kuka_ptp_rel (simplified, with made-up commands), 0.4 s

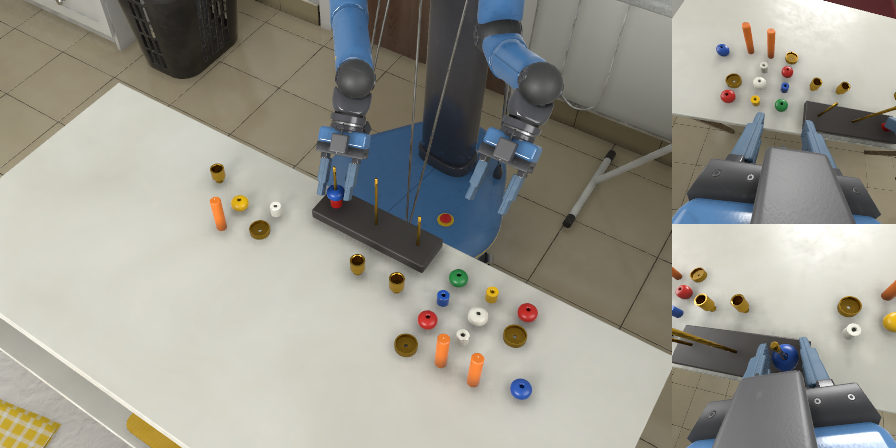R joints -44 20 78 -17 -55 24, 565 185 69, 64 30 -71, 42 -91 0, 43. L joints 46 -4 122 27 -82 -34, 453 459 149, 70 9 -71, 13 -99 0, 54. Torso joints 667. Camera 1276 889 1217, -44 -44 -78, -67 74 -4

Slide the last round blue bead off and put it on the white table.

R: PTP_REL {A1 0.01, A2 0.06, A3 0.04, A4 0.03, A5 -0.10, A6 -0.04}
R: GRIP(37.5)
